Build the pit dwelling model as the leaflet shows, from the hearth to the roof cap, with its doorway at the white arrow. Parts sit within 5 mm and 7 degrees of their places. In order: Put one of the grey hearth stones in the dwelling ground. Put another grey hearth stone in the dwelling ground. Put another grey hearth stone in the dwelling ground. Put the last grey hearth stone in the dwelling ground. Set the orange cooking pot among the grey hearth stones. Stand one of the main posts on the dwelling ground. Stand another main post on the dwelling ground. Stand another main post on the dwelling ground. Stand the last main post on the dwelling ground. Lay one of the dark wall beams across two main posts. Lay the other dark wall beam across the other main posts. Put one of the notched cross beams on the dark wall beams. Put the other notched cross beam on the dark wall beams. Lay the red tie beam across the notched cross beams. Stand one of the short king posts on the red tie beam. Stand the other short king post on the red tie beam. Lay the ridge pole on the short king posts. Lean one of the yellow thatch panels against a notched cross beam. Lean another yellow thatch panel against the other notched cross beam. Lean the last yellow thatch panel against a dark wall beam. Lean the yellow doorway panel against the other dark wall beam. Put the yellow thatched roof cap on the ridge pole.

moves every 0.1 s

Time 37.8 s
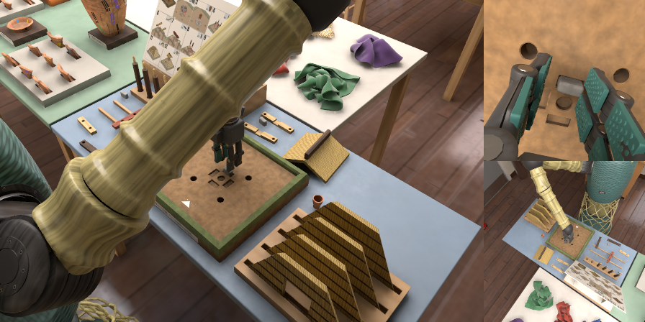C546 R490706454500600499571499430037e522555386

R492499502500502500504e520517490
R474496507500505500500e497504508
R458493513500508500500e477491524
R449493515500510500500e468488532
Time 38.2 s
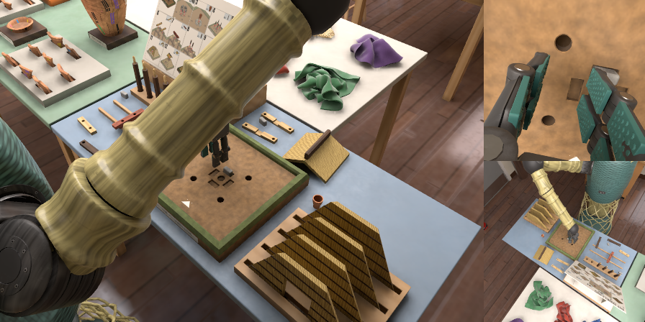C546 R480705457500600499566499425041e522558389

R450495514500510500500e467489531
R452496514500510501500e466491530
R452497515500509501500e465493529
R451497515500509500500e464493528
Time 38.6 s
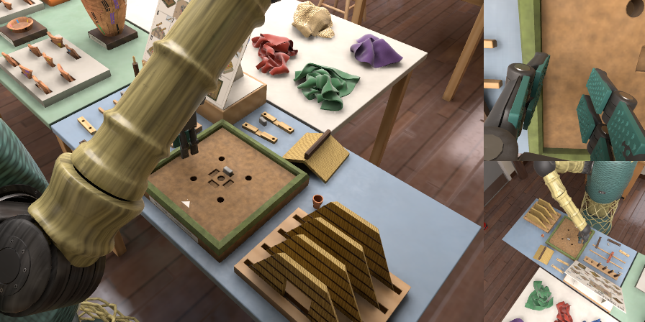C546 R456703464500600499552499415041e506554402

R451497514500510500500e464494526
R452497514501510501500e463495525
R452497514501509501500e463496523
R451497514500509500500e463497522
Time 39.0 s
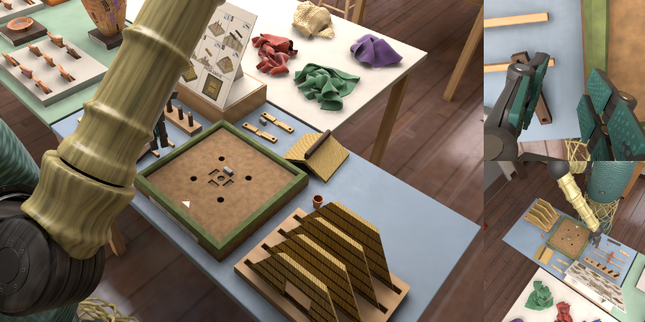C546 R438702470500600499541499409041e489551414

R451498514500510500500e462499521
R451499515500510501500e461500520
R453502514500509501500e461503520
R454507514501509500500e467510521
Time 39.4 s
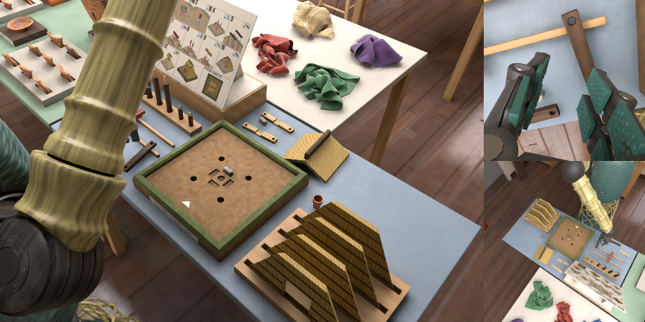C546 R414702477500600499526499403041e472552423

R460513512501509500500e472514521
R473517508500507501500
R485517504500504501500
R495509501
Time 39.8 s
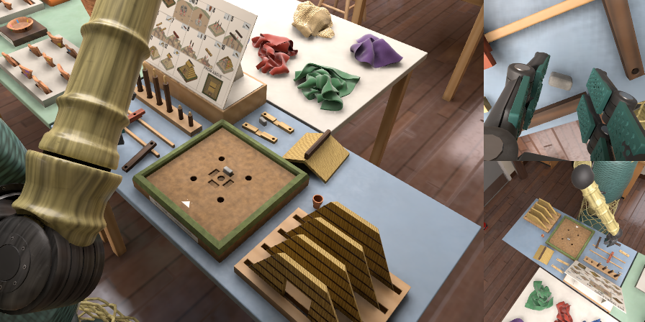C546 R404709480500600499517499401041e462557431

R499502500501501500500
hold
hold
hold
hold
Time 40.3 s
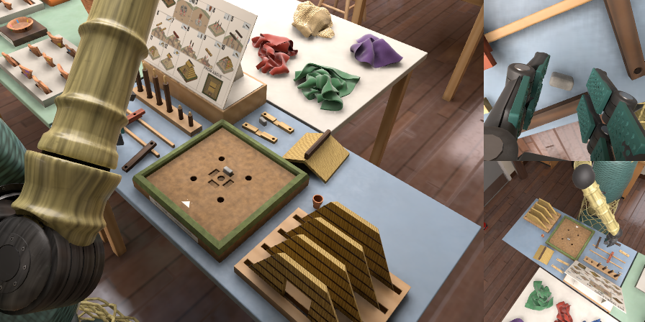C546 R404709480500600499516500401041e461557432

R501500499
hold
R501500500
hold
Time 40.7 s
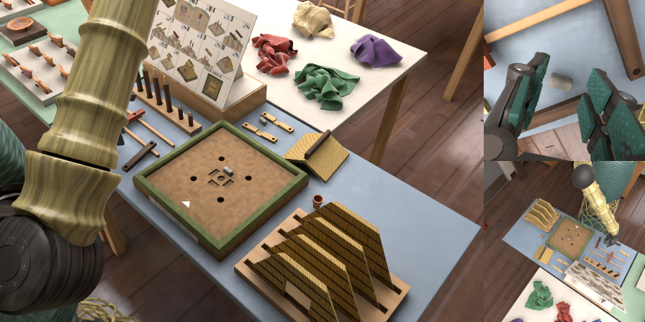C546 R404709480500600500516500401041e461557431

hold
R500510499
R500520499500501499500
R499521500e492513510
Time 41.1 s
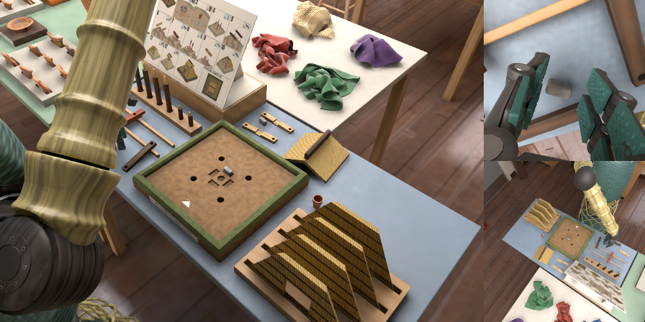C546 R404715480501600499516499401041e458559433

R499515501e498511507
R501510500e498507505
R501506499e497504503
R499503499e498502501
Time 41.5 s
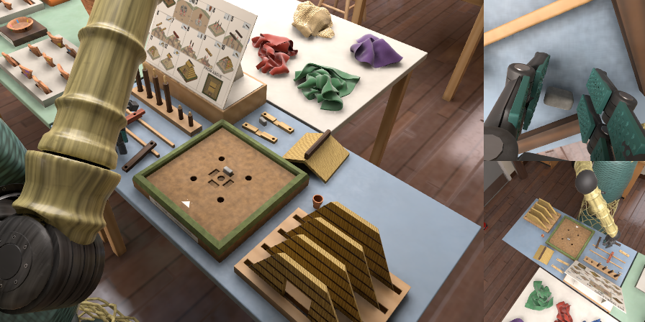C546 R405718480501600499515499401041e458563436

Re499500500
R500500500
R500500500500500500480
hold
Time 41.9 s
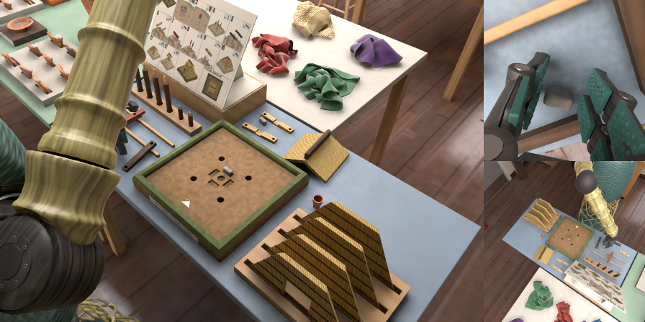C546 R404719480501600499515499401037e457563436

hold
hold
hold
hold
R501488499500498500500
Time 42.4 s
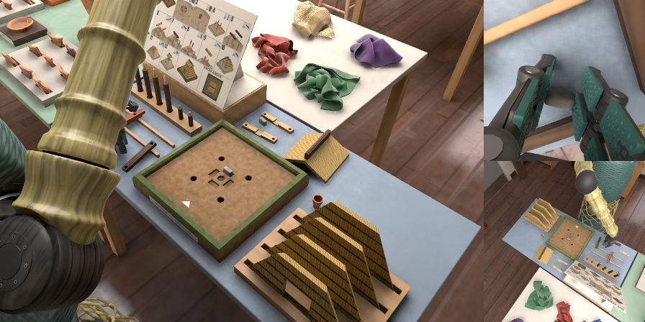C546 R404719480501600499515499401029e457563436

R505476498500496500500
R516469493500493500500
R528469487499491500500e537481476
R537475483499490501500e544484474
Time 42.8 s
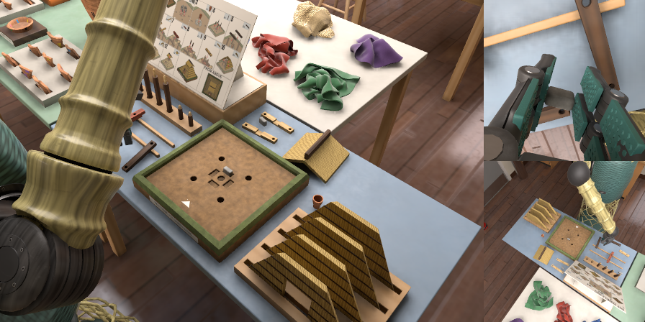C546 R413705476501600500527499404029e467555428

R542483480499491500500e544488474
R544491479500491500500e541492474
R545495479500490500500e539494474
R546497479499490500500e539496474
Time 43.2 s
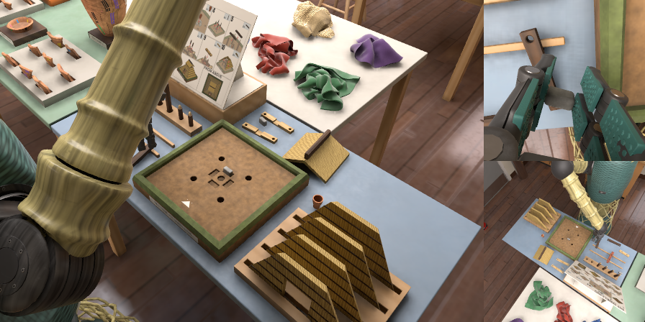C546 R430702468500600500539500408029e485550416

R546498479499491499500e538498474
R546498479500491499500e538499471
R545498479500491500500e537500469
R545498479500490500500e537501468
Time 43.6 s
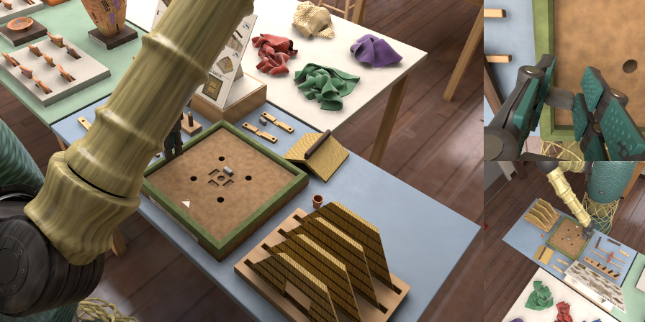C546 R452701457499600500553500415029e502550403

R546498478499490499500e536502466
R546499478499490499500e534503465
R544502479500491500500e532506466
R544507480500491499500e530508468
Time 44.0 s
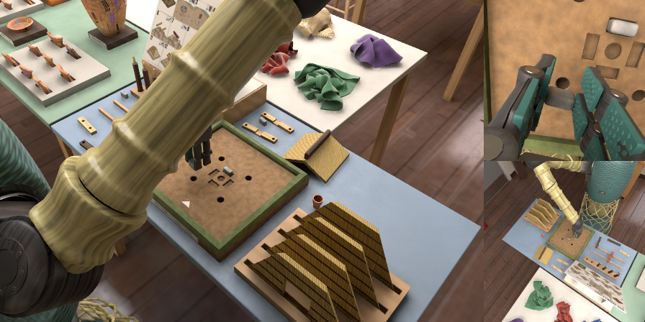C546 R469701449499600500564500423029e517552387

R541512481500491499500e527511473
R529516487500493499500
R516517493499495499500
R505512497499497499500
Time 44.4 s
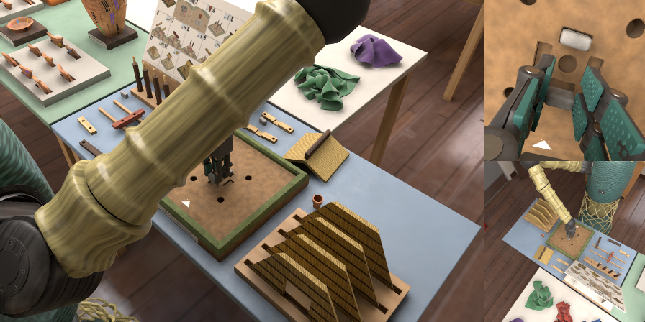C546 R483708443500600499572499431029e526556380

hold
hold
R500499500
hold
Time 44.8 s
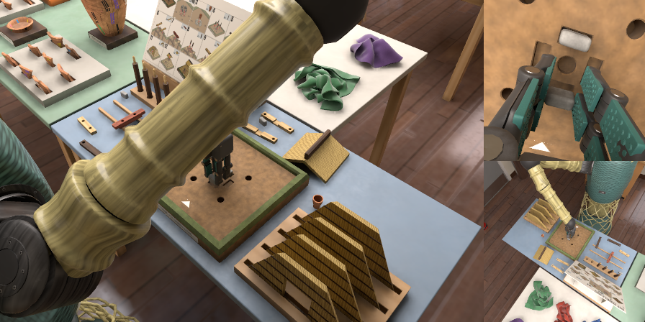C546 R483708443500600499573499431029e526557381

R500502501
R500504500
R500505500
R500505500
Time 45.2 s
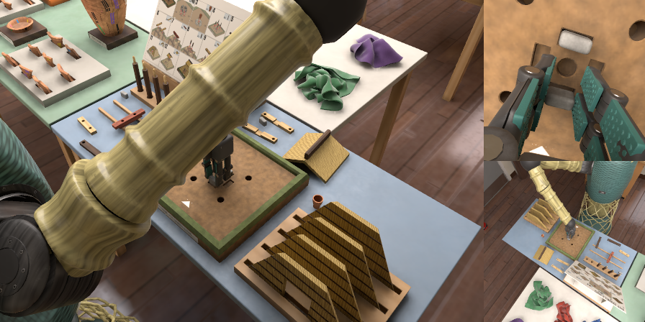C546 R483710443500600499573499431029e526557382

R500506500
R499506500e502505503
R499505500
hold
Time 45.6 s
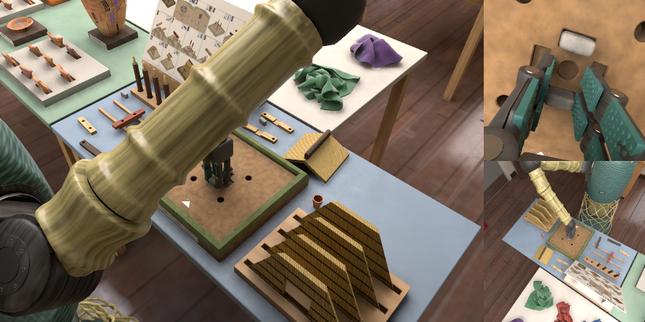C546 R483712443500600499573499431029e526559383

hold
R500500500
hold
hold
hold
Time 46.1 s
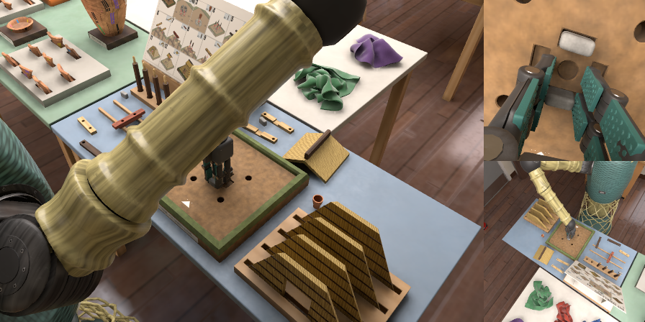C546 R483712443500600499573499431029e526559383

R499500500500500500514
R499500500500500500508
hold
hold
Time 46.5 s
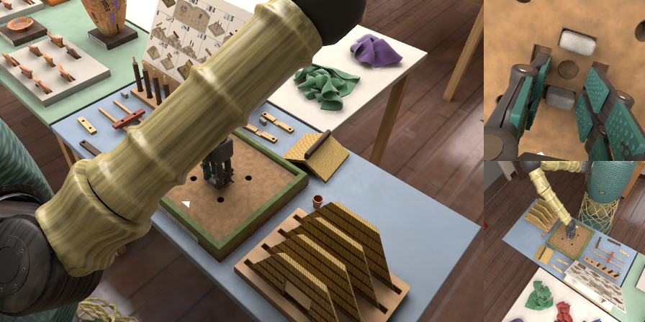C546 R483712443500600499573499431037e526559383

hold
hold
R502486503499501501500
R505474508498501502511
R511473521496502504500e514506484
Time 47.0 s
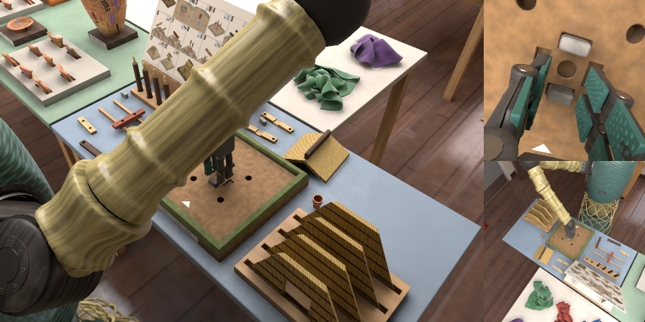C546 R484706444499600498572499430039e527557379

R517482535494503505500e517521495
R521491544493504506500e515528507
R522497546494504507500e511530514
R521500545494504507500e507531520
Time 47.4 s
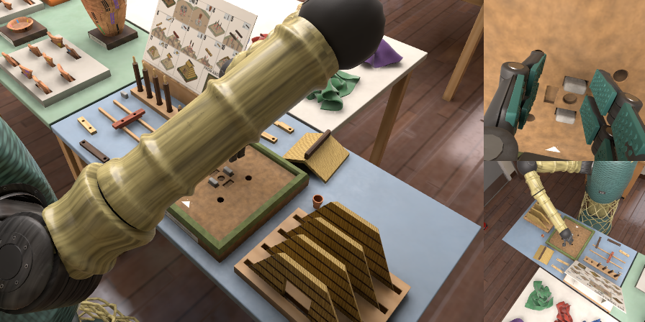C546 R492701461489599489568499427048e533568381

R521502545494503506500e504532524
R522503545495503506500e501532526
R522504545495504506500e498532527
R522503545495504506500e495533529
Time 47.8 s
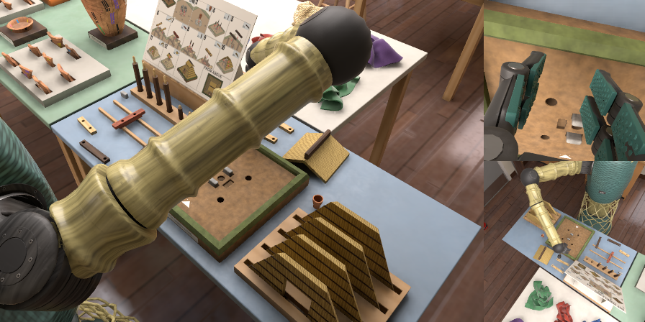C546 R501702478480596482565499424048e534582392

R521503544495504506500e492533531
R521504544495504507500e489535532
R521505545496503507500e485538536
R521506545496503506500e481541537
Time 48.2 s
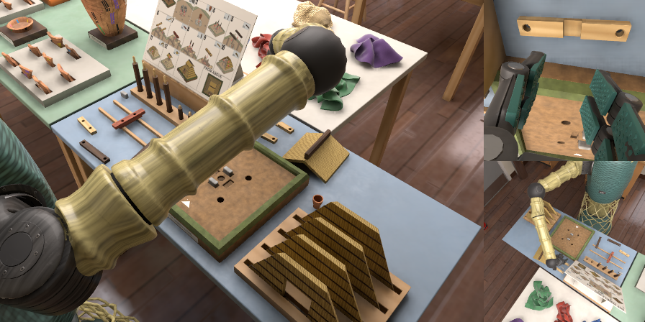C546 R512703500467591475560500420048e529598407

R520508542496504505500e478545538
R515510532496503504500
R510512522497502503500
R504508511
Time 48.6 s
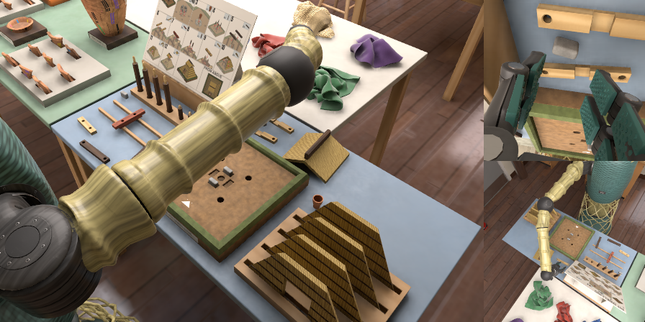C546 R519707515459586471557499418048e520615421

hold
hold
hold
R500500500500500500500
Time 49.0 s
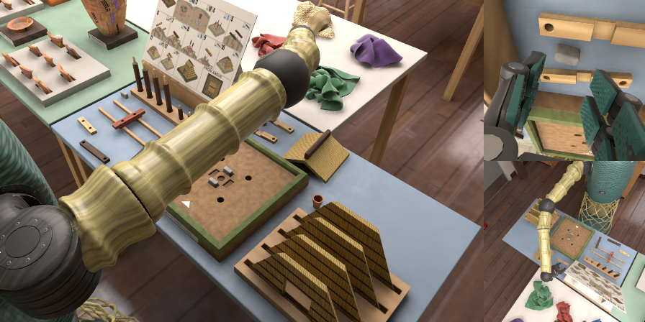C546 R519708515459586471557499418048e519616422

hold
R497504498
R492513496501499501500
R490517495
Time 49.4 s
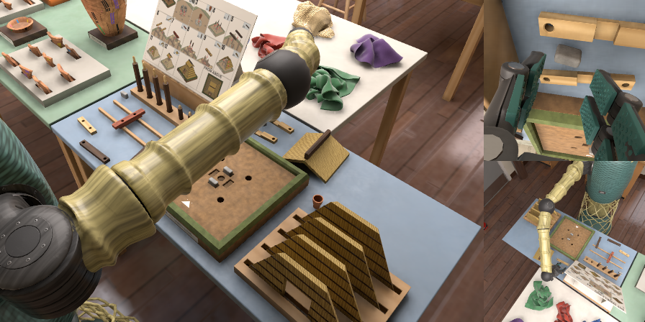C546 R518709515459586471557499418048e520617421

R492516495
R494511496
R496507497
R497504499
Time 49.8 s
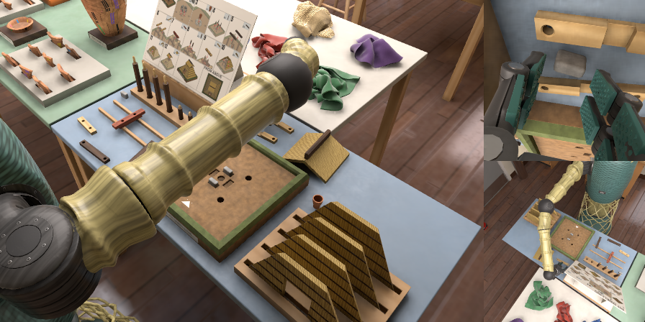C546 R515716513458586471557500418048e520618421

hold
hold
R500499500500500500473
hold
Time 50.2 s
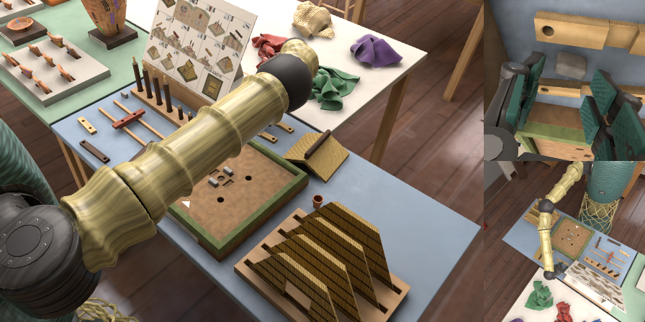C546 R515716513458586471557500418043e520618421

hold
hold
hold
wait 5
R499487500
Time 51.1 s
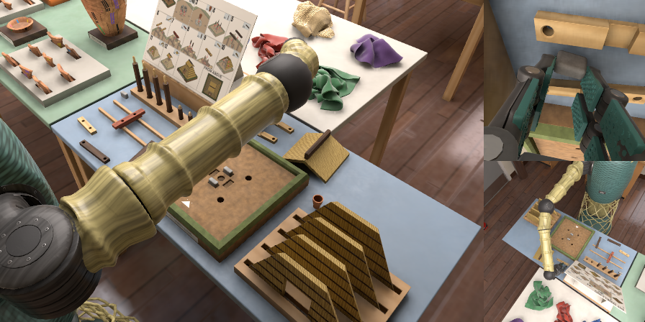C546 R515716513458586471557500418029e520618421

R499472500e504483493
R500457499e505475492
R500449499e503471492
R500446500e501470492
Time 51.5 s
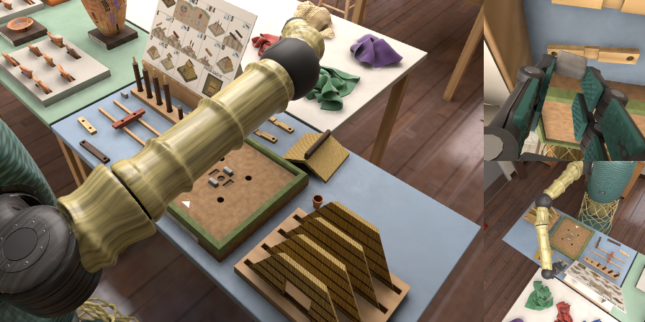C546 R515697513459586472557500418029e522608417

R499447500499499500500e499472493
R499450498499494500500e496475497
R498458495499488500500e494480499
R496467488500484500500
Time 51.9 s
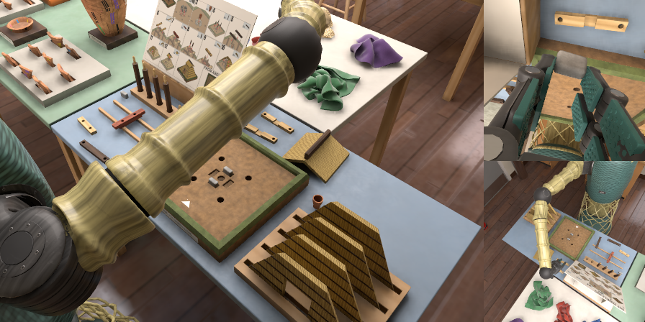C546 R514677511463586467567500425029e521597415

R493475479500482500500
R491483471499482500500
R490492467499481500500
R490501466499481501500e510486482
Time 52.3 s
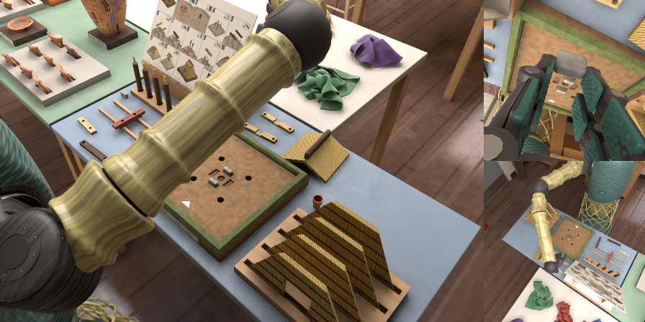C546 R510671499473587458585500447029e523586409

R490506466499481501500e511490482
R490508466499481500500e510490482
R489509467500481500500
R489511467500482500500
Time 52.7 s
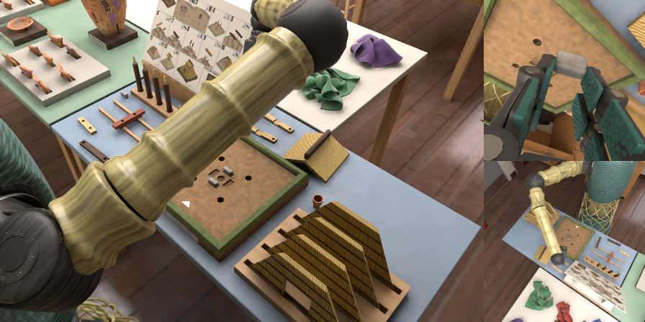C546 R506675484486587452596500473029e527582401

R489511467499482500500
R490511467499481500500e508495486
R490511468500481500500
R490511468500482501500
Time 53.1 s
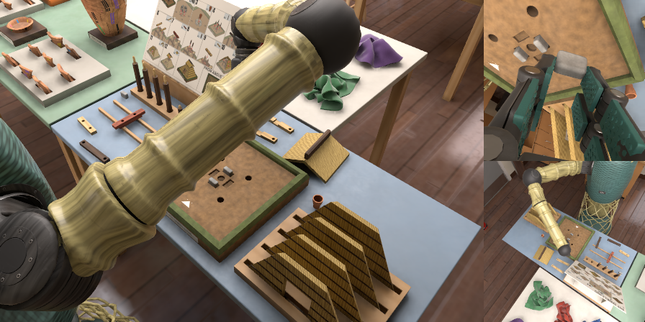C546 R501680470500587450600500501029e530578395

R490510467499482501500
R489511468499481500500e506496488
R489512469500481500500e507498488
R490514469500482500500e506498489
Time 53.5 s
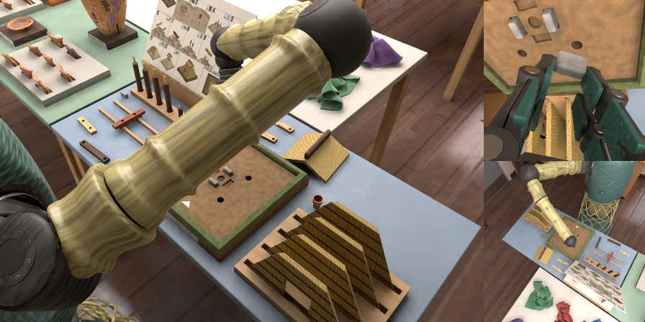C546 R497685456514586452596500529029e533576389

R491515470500482500500e504498491
R491518471500481500500e504501494
R491521474500482500500e503502497
R492525477499482500500e502506502
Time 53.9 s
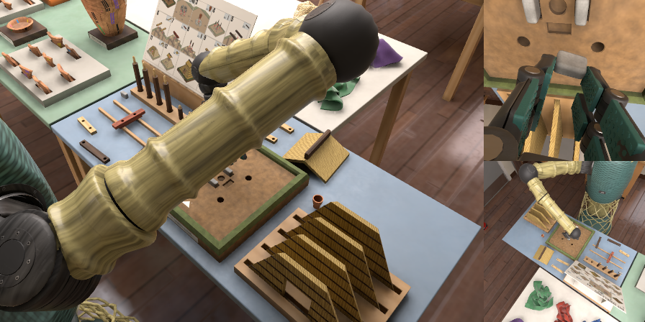C546 R493694443527586458584500554029e535576386

R493528481499482500500e502509504
R496528487500483501500e501510506
R498524493500486501500e500510507
R499513498500492500500e500506505
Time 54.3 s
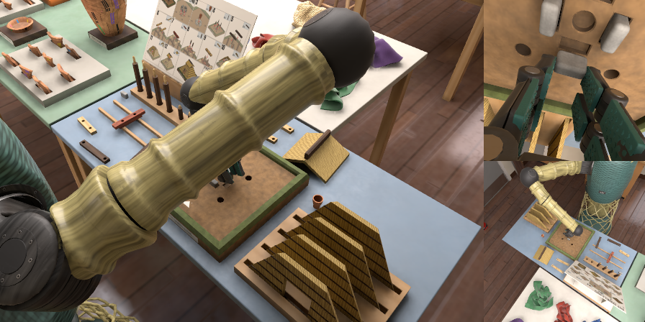C546 R492705438536586464569501572029e535580389

R499505500
R499500500
hold
R500500500501500500500
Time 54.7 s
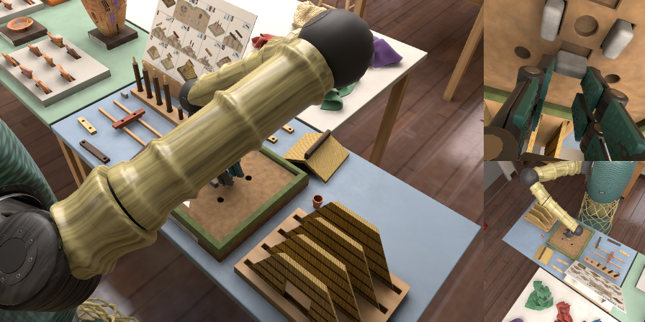C546 R492706438536586465569501573029e535581390

R500502501
R500504501
R500505501
R500505500
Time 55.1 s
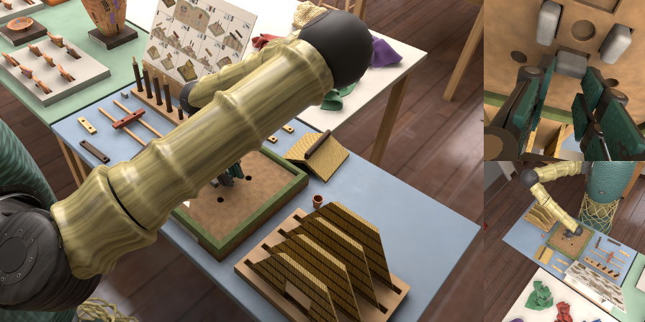C546 R492708439536587465569500573029e535581390

R500505500
R500505500
R499505500
R499503500
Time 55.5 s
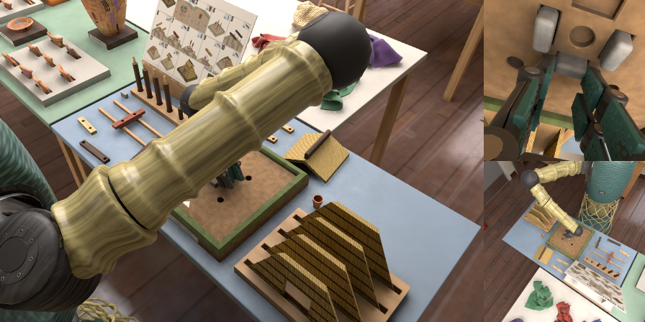C546 R492709439536586465569500573029e535583391

hold
hold
R500502499500500500514
R500501499500500500508
hold
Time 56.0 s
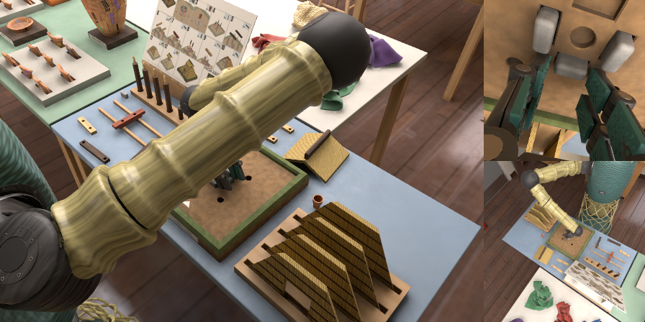C546 R492710439536586465569500573039e535583391

hold
R499500500
hold
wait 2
R497485503502502501500e503493491
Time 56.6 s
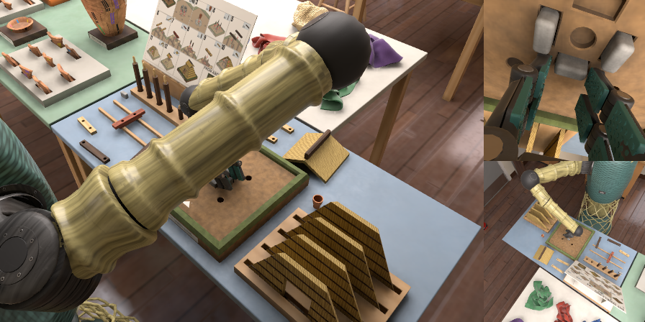C546 R492710439536587465569500573037e535583392

R493472507503505502511e504488486
R483473517505509505500e501491492
R472482527507513507500e497498503
R466490534508514507500e494503511
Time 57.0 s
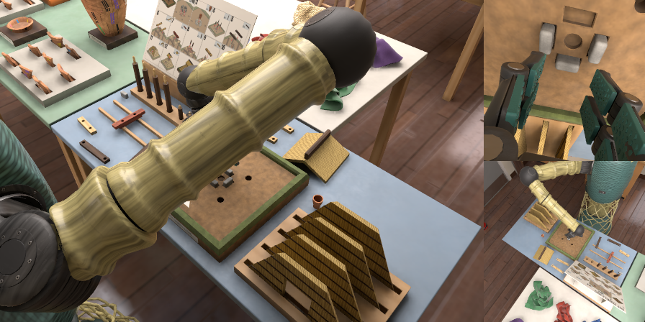C546 R487700444528590468576500565048e535579389

R465496536509514506500e493506515
R464500535510515506500e493507516
R464501536510515506500e492508518
R465503536510514506500e491508518
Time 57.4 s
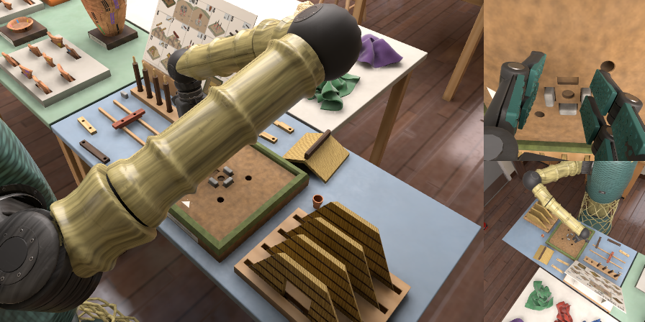C546 R470699461512597477589499545048e531582396

R464504537511514505500e489507519
R465503536512515504500e487505519
R464502536512515504500e485503520
R464502537512514504500e483501520
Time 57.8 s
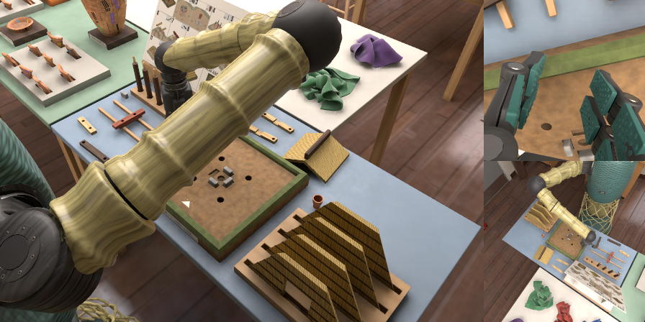C546 R456700475504599489596499527048e525584406

R464503536512514503500e480501522
R464503536512514502500e476500524
R465502536512514501500e474498524
R465502537512514501500e470496525
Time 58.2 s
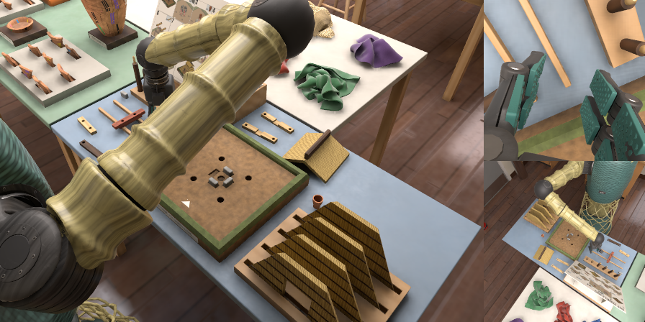C546 R441701491500600505600499506048e515584416

R465502537512515500500e466495526
R465503536512515499500e462495527
R465502536513514498500e458495527
R464502536513514498500e454496527
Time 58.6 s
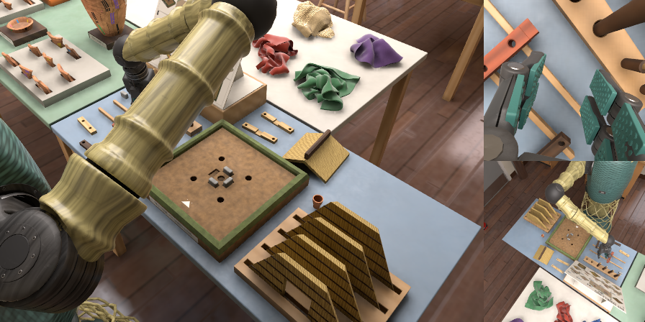C546 R425702509505597524598499481048e498582428

R464502536512514498500e452498526
R465502537512514497500e449501526
R466502536511514496500e446503525
R465503536511514495500e443506524
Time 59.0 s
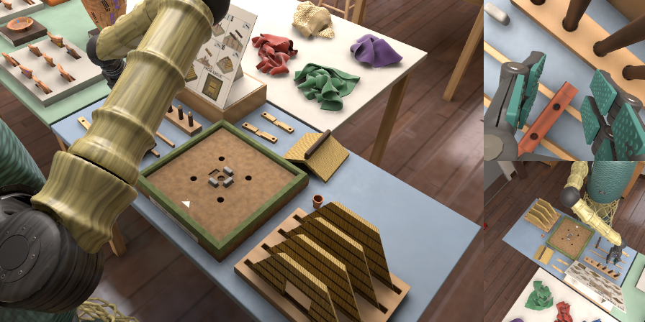C546 R412703523515592536593499463048e477583439

R465503536512514494500e440510523
R465504535511514494500e443517521
R467506534510514494500e453533521
R473509527509512495500e469542518
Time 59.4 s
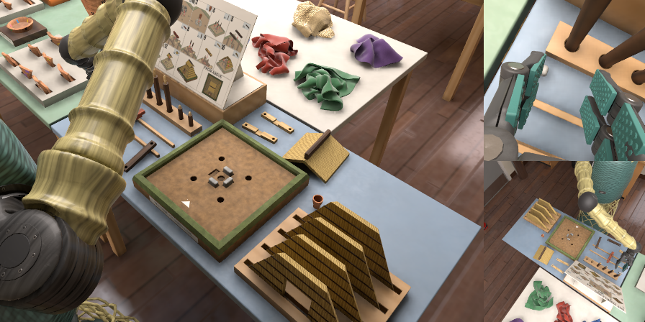C546 R395705540532584544582499442048e454591449

R482511518507508495500e479538513
R491507509504504497500e488522507
Re496507502
hold
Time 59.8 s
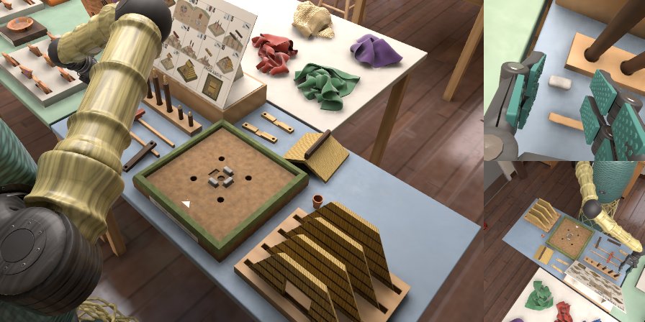C546 R391708545540579546577499436048e449602452

R500501500501500500500
hold
hold
hold
